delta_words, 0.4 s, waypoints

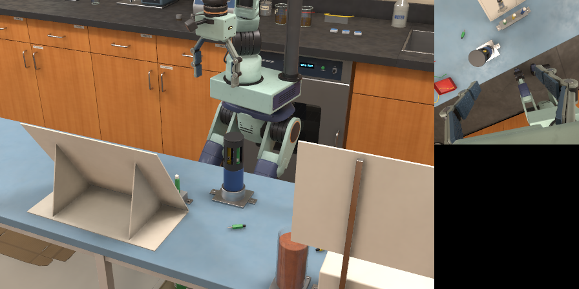R -6 547 1406, 0 100 1, -80 -1 60, 117. Camera 1691, 0 48 88, 100 1 0

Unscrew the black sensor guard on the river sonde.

R right 36 down 37 near 66 tipaway 0 close 17
